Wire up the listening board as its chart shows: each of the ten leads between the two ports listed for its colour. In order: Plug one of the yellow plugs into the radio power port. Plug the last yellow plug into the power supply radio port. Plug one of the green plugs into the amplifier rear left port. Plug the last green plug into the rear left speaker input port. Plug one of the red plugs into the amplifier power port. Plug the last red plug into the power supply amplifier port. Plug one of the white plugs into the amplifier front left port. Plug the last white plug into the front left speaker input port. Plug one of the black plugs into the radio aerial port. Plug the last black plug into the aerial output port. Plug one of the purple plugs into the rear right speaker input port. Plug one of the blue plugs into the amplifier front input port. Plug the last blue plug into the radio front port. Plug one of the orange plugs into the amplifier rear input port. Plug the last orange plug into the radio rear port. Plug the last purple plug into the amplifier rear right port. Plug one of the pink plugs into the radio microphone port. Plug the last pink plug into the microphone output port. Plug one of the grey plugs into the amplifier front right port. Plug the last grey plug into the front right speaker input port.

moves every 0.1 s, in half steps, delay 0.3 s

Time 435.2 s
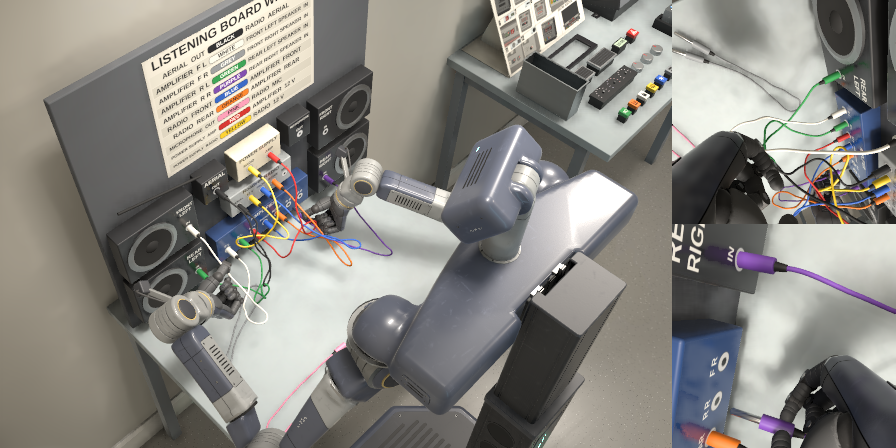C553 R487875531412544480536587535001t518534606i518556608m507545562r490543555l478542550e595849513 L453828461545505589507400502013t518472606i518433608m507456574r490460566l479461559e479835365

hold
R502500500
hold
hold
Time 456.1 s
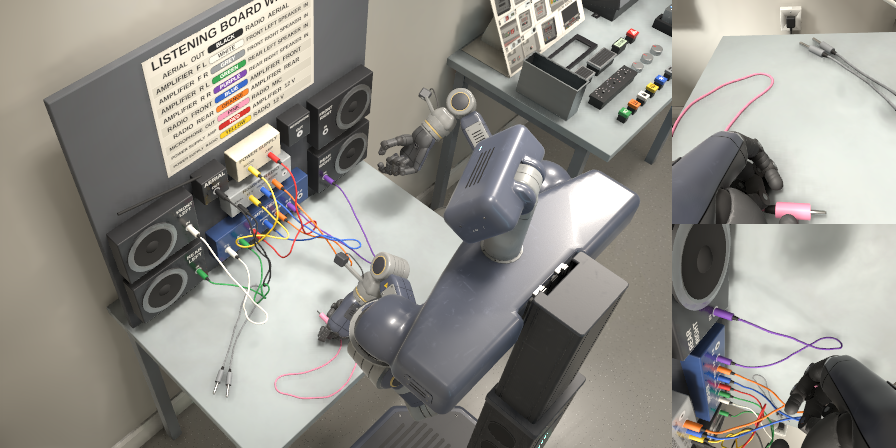C553 R531836549410496457501599489013t517527606i517567608m506544574r490540566l479539560e614846515 L502899474459585532539485591013t517472607i517433608m506456574r490460566l479461559e555856409

L493446495514506498500r499499500e512500482
R499498472510502499500 L487428491522510495500i500500499e511500471
R497500438526506495500 L480428488527514493500r500500499e497506460
R490502419534508494500 L476432487532516494500e476514452
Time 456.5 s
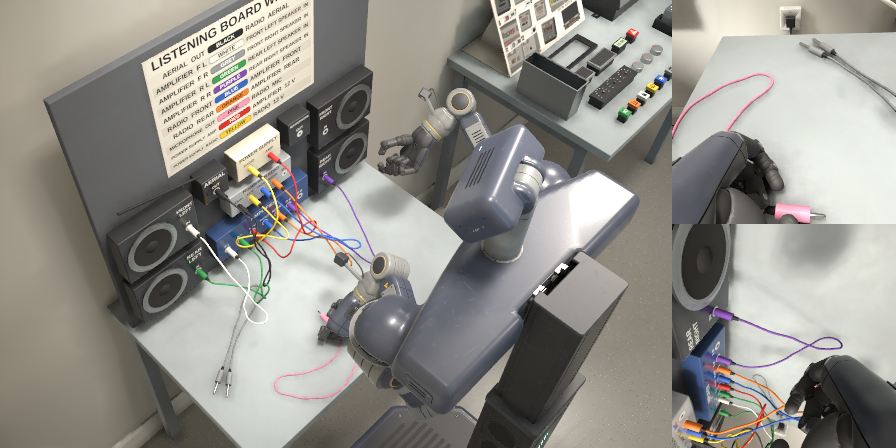C553 R531836549410496457501599489013t517527606i517567608m506544574r490540566l479539560e614846515 L502898474459585534540483590012t517472607i517433609m506456574r490460567l479461559e555856408

R480502414536508494500 L474432487534516494500e460518450
R472502417537508493500 L474432487533516492500
R470502417538508495500 L475434489533516492500
R472502417536508496500 L473434489533518492500
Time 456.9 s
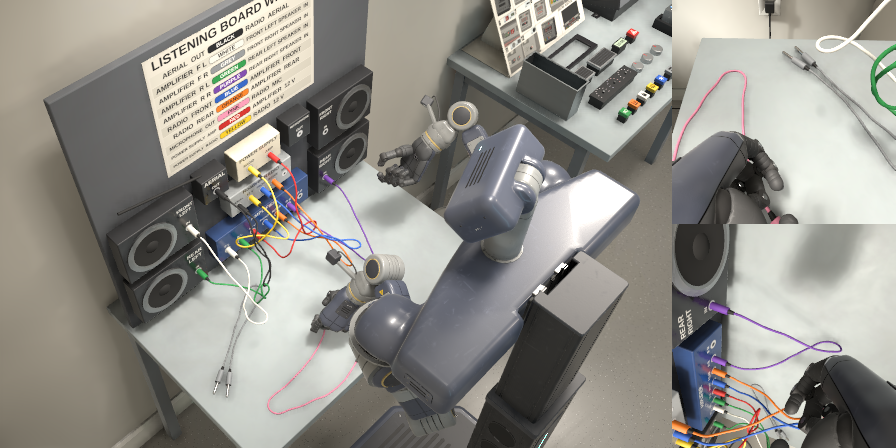C553 R529837536408507461504600508013t517527606i517567608m506544574r490540566l479539560e615853504 L498880473468576556548462579012t518472607i517433608m506456574r490460566l479461559e551858397

R472502415536508494500 L472432487533518492500
R472502417537510493500 L472432485533516492500
R470502419538510495500e480516438 L470434485534514494500
R470504419537508493500e485510439 L470434487534516494500
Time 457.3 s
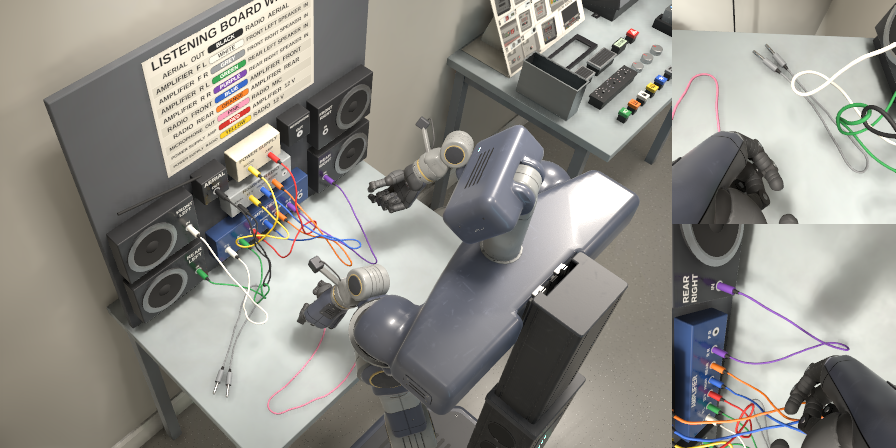C553 R523838520407519470509594532013t517527606i517567608m506544574r490540566l479539560e611858493 L493867472480563575554443562012t518472606i517433608m506456574r490460566l479461559e546860390

R472504419536508494500e486506447 L470434487533516492500
R475502424534510494500e488504471 L473438489529514490500
R476504434532510496500e487500524 L477444491521514487500
R479508442528506495500e472492568 L481450492514514486500
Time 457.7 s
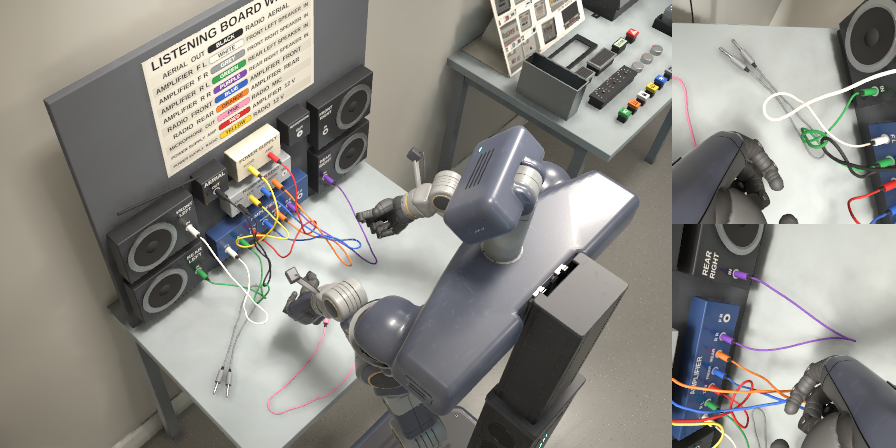C553 R517839503406530483515582556013t517527606i517567608m506544574r490540566l479539560e607861480 L487851470493543590556427539012t518472606i517433608m506456574r490460566l479461559e549859391

R485508456519506490500e447488575 L485460494510510485500
R488506463509504489500e429484561 L489468493506508485500
R488506465505504487500e421480550 L491472493502508486500
R488506465504504485500e427486517 L491472495502508486500
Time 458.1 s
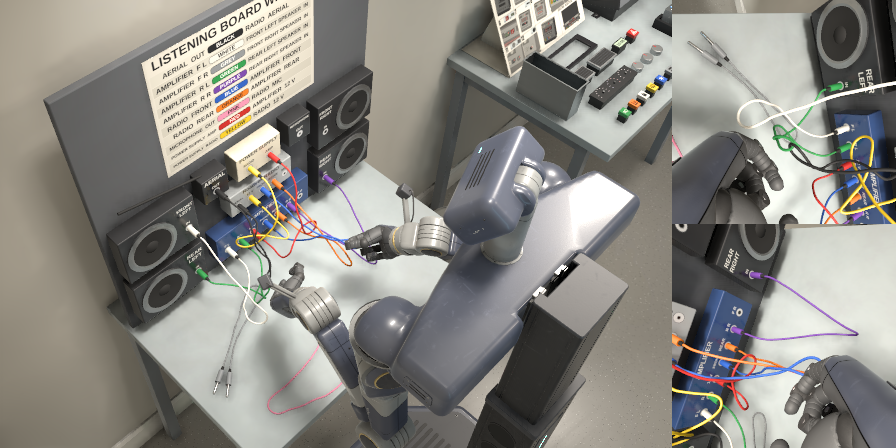C553 R512841488407536496522566572013t517527606i517567608m506544574r490540566l479539560e603861483 L482838468505527596553417520012t518472606i517433608m506456574r490460566l479461559e531862391

R488506467505504487500e449498474 L489472495503508488500
R490510471503504488500e477510440 L491474495503508490500
R495512472503502488500e493512428 L493476495503508490500
R497514474505502489500e500510430 L494476497503506490500
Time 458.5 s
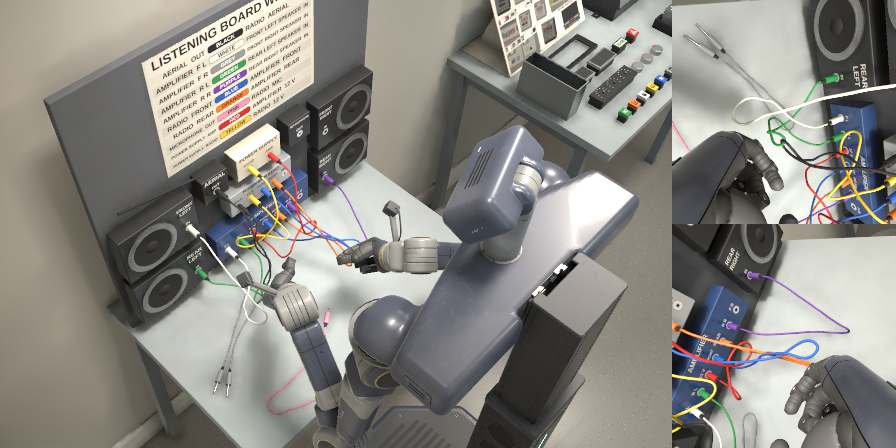C553 R509842481411545502531559575013t517527606i517567608m506544574r490540566l479539560e587858492 L480832467514523596544411515012t518472606i517433608m506456574r490460566l479461559e511859386

R495516478505502489500e500508436 L494476497503506490500
R493516479503502490500e499504440 L492478497503506490500
R493522477505504487500e499500440 L489474495505508487500
R493540473508508479500e496496436 L483458494506512479500e441462479
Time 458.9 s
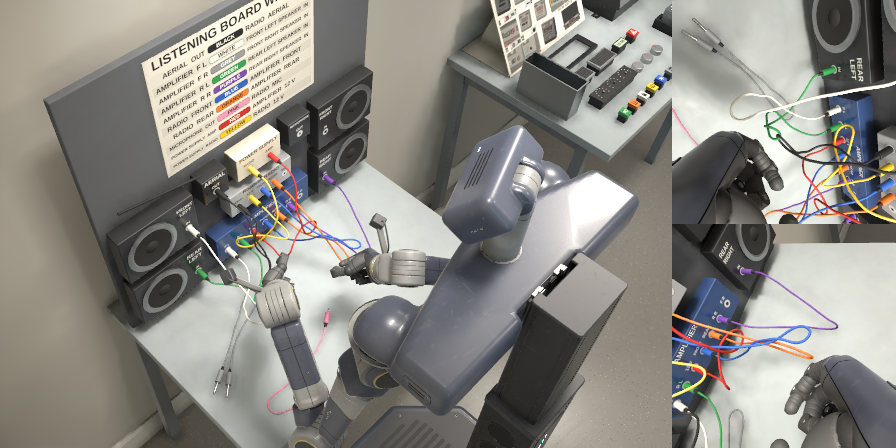C553 R507846475416554506539553575013t517527606i517567608m506544574r490540566l479539560e584860475 L477826465521520596536407511012t518472606i517433608m506456574r490460566l479461559e498855384

R492560469509510471500e496494436 L477444493505514473500e422444467
R495574476510510467500e498492448 L473436491505516471500e423434463
R499582488510510467500e496494464 L471434493506518469500e433432466
R502584496510510467500e491494473 L468434498508518467500e442432469
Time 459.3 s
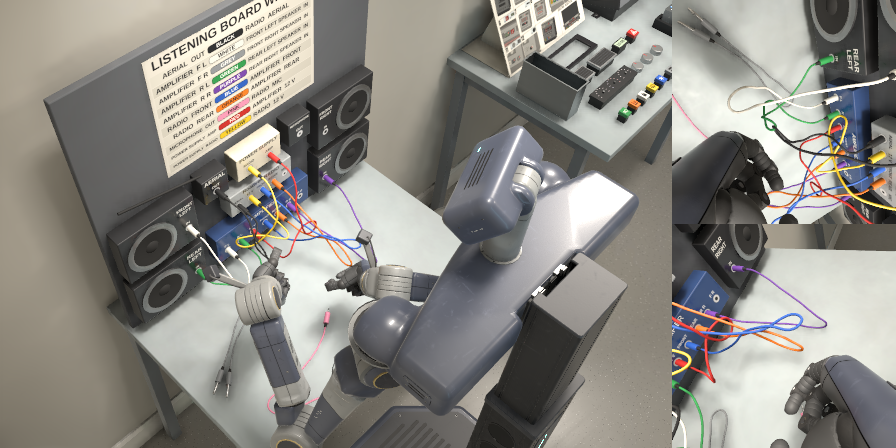C553 R505852471422562511547545576013t517527606i517567608m506544574r490540566l479539560e584860465 L475820465529514595527404506012t518472606i517433608m506456574r490460566l479461559e490850382

R502582500510510467500e485492476 L466438502508518467500e449434476
R502580500509508471500e487490473 L459448513508518467500e457440493
R502574500507506477500e489490477 L458462523509516471500e466458518
R504546498504504485500 L476480519506510481500
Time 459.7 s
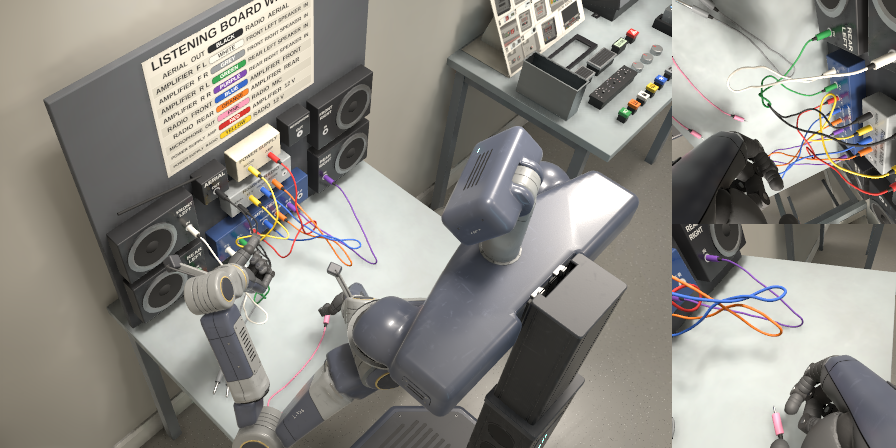C553 R505870468442578522562525574013t517527606i517567608m506544574r490540566l479539560e583858456 L468805463542502591504400501012t518472606i517433608m506456574r490460566l479461559e474835375

R504514500 L495494507
hold
hold
hold
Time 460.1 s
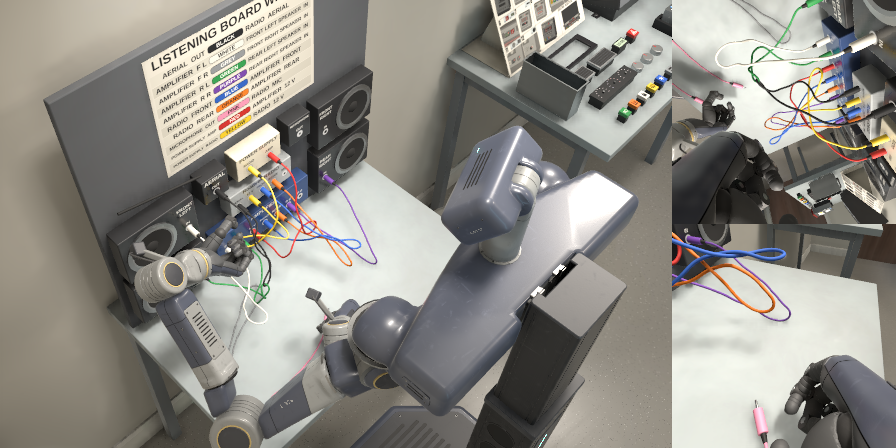C553 R505886468458586530569509572013t517527606i517567608m506544574r490540566l479539560e580856451 L460796466551488585482402496012t518472606i517433608m506456574r490460566l479461559e467826377

hold
R500500502 L502500502
hold
L504498502
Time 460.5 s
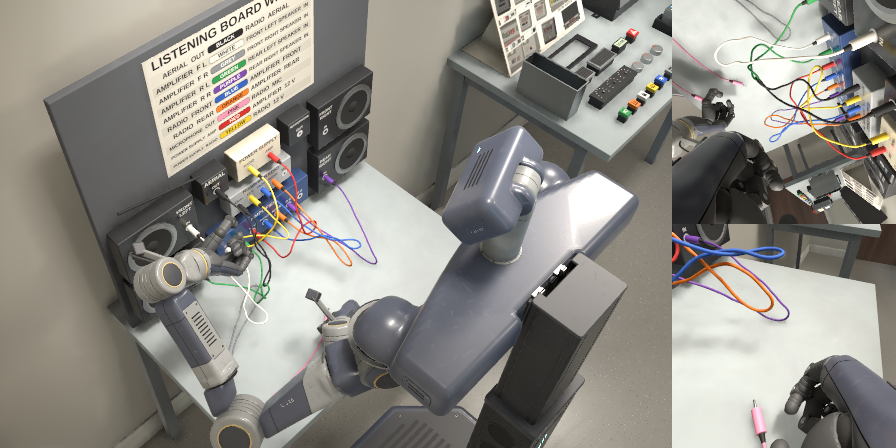C553 R506885468458586530569509572013t517527606i517567608m506544574r490540566l479539560e580856452 L460796466551488585483402496012t518472606i517433608m506456574r490460566l479461559e467826376

hold
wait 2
R499506508498514500500e486492484
R494514515494530503500e472482471
R492518515494536503500e466476466
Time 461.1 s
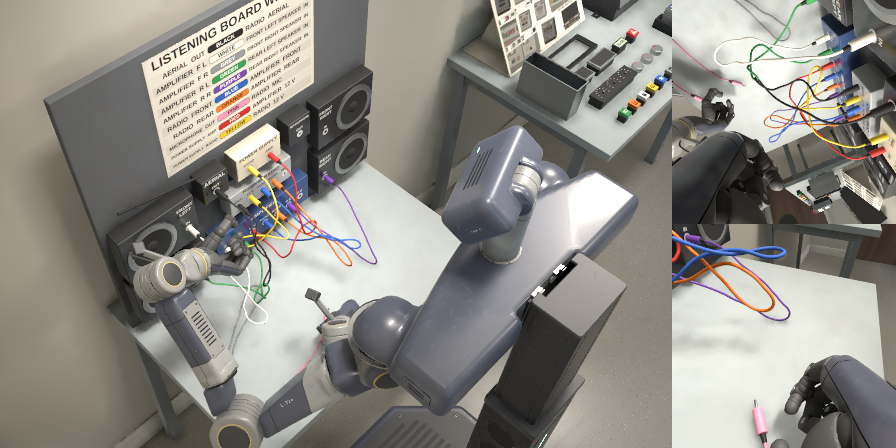C553 R505885468458586529569509572013t517527606i517567608m506544574r490540566l479539560e580856452 L460796466551488585482402496012t518472606i517433608m506456574r490460566l479461559e467826377

R492518517494536503500e462474468
R492518517494536503500e460472471
R494520515494536503500e459470475
R495520513494536503500e457468479
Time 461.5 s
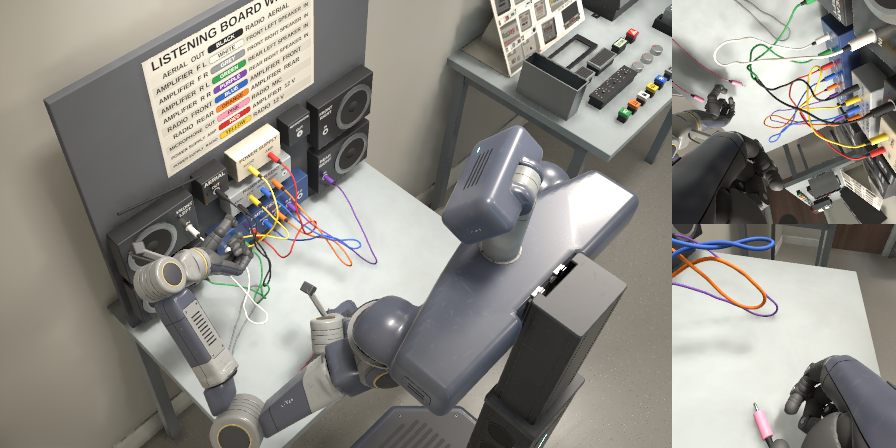C553 R504888471463587534581511558013t517527606i517567608m506544574r490540566l479539560e576853447 L460796466551488585483402496012t518472606i517433608m506456574r490460566l479461559e467826377

R495520513494532501500e458468483
R497524510494522501500e468474488
R497528508498512502500e477474479
R501524506e485472472
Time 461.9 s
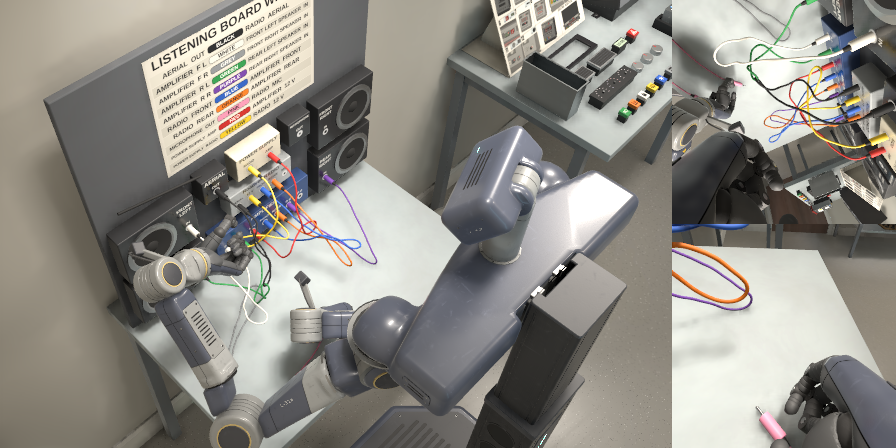C553 R502893474472588539593515533013t517527606i517567608m506544574r490540566l479539560e567847441 L460796466551488585483402496012t518472606i517433608m506456574r490460566l479461559e467826377

R502518500e489476473
Re492486485
R504502498
R502500500498500500500
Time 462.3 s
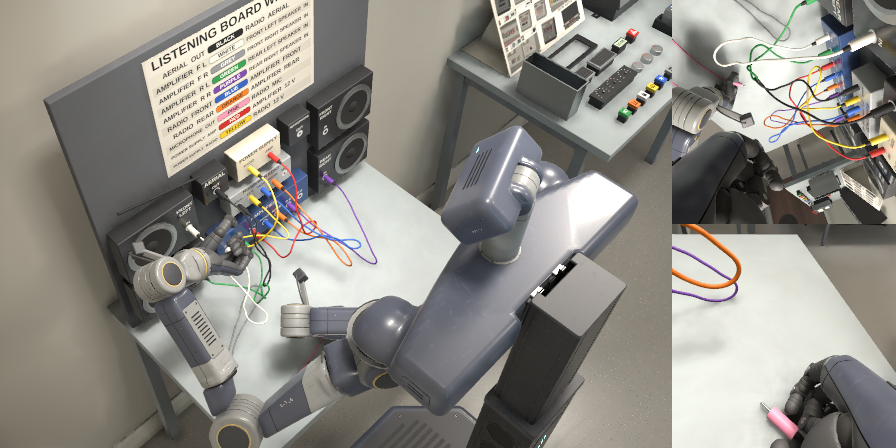C553 R501899476476588540596516522013t517527606i517567608m506544574r490540566l479539560e562841436 L460796466551488585482402496012t518472606i517433608m506456574r490460566l479461559e467826377

hold
hold
R502502500t500504500i500497501
Ri500496501
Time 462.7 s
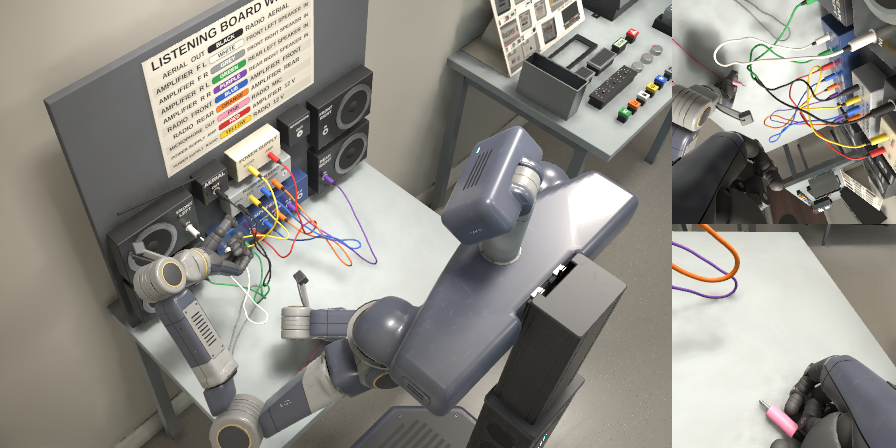C553 R502900476476588540596516523013t517527606i518566607m506544574r490540566l479539560e561839434 L460796466551488585483402496012t518472606i517433608m506456574r490460566l479461559e467826377

Rt500504500i500496500
Rt500503500i500495500
Ri500495500
Rt500502500
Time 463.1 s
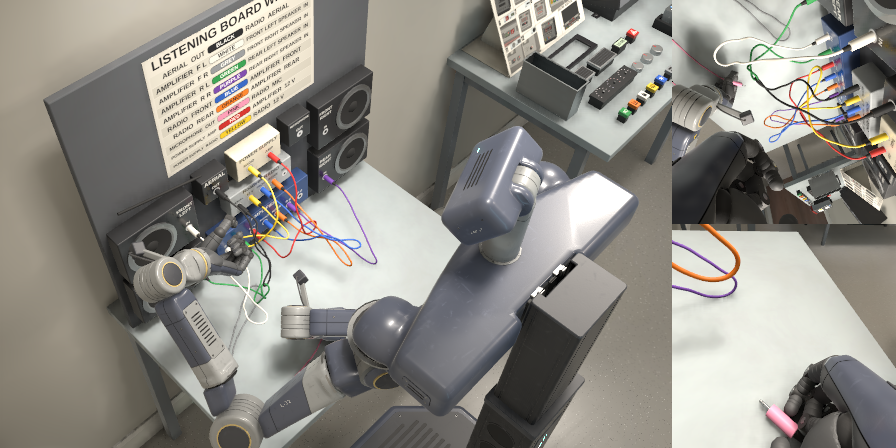C553 R502900476476589540596516523009t517530606i518564607m506544574r490540566l479539560e561839434 L460796466551488585483402496012t518472606i517433608m506456574r490460566l479461559e467826377

Rt500502500i500496500
Rt501504498i501495498m500500499r500500499l500500499
R502502502t501510494i502490494m500500497r500500497l500500497
Rt502515491i503485490m500500497l501500497
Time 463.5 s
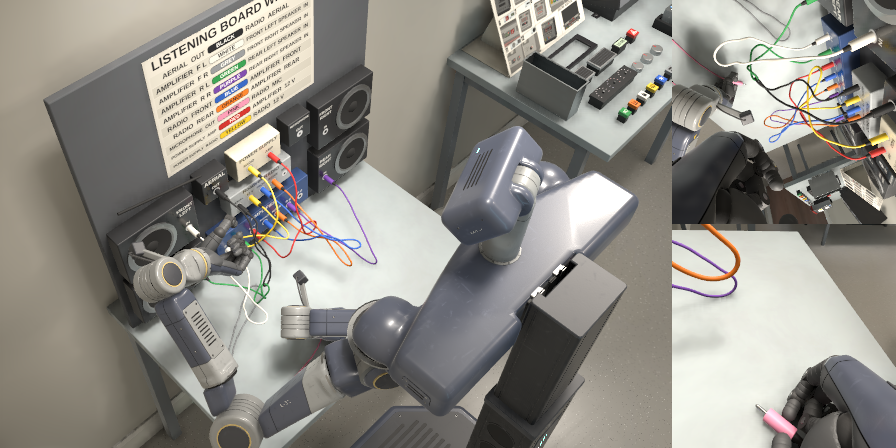C553 R502900476476589540596516523004t517533606i518559608m506544574r490540566l479539560e561839434 L460796466551488585483402496012t518472606i517433608m506456574r490460566l479461559e467826377

Rt502512493i503488492m500500497r500500497
Rt502514492i502487491m500500497r500500497l501501498
Rt502512493i503488492m500500497l501500498
R504496500t502513493i502487492m500500497r500500497l500500498
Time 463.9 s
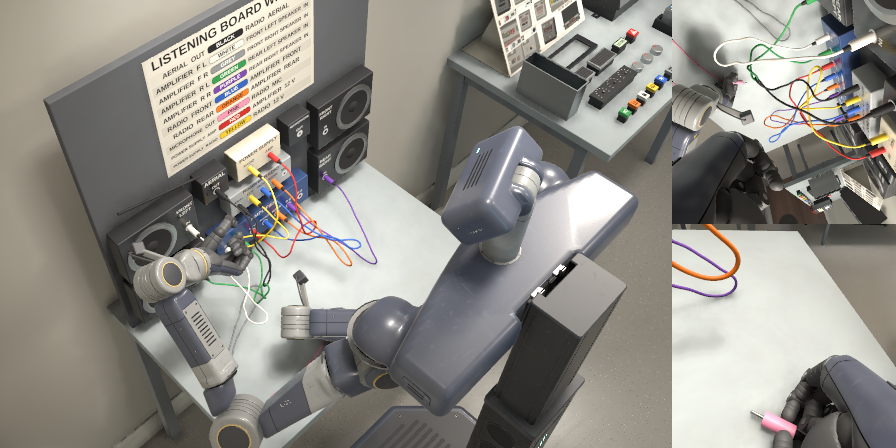C553 R502900476476589540596516523001t517535605i519558607m506544571r490540563l479539557e561839434 L460796466551488585483402496012t518472606i517433608m506456574r490460566l479461559e467826377

R508480497t502509495i501490494m500500497l500500498e505494489
R511462495500500502500t501506497i501493496m500500497r500501497l500500498e512494480
R518442496499496506500t501504498i499495497m500500497l500501498
R524426501495492511500m500500497l500501498
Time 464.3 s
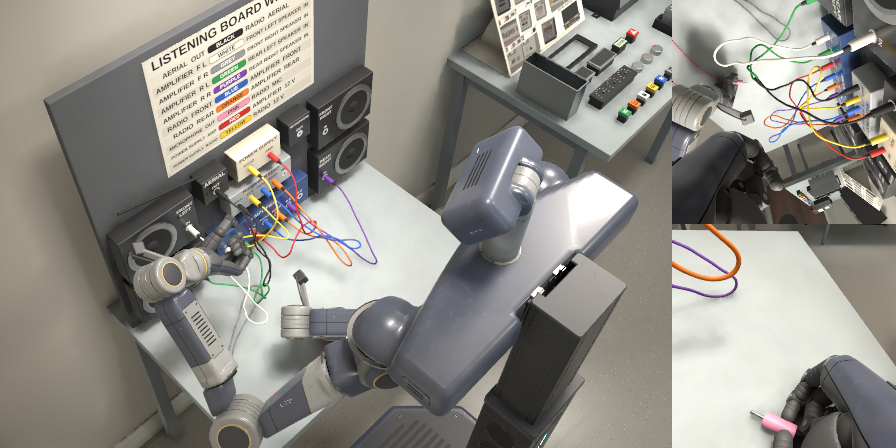C553 R502899476476589540596516523001t517535605i520558607m506544567r491540560l479540554e562839433 L460797466551488585482402496012t518472606i517433608m506456574r490460566l479461559e467826377

R531412506494488517500m500501498r499501499
R535404510492486521500t501506497i501493496r499501499l500501499
R536400514491484523500t501508496i502491495r499501499
R535402520491484525500t501510495i502490494r500501499e531506490
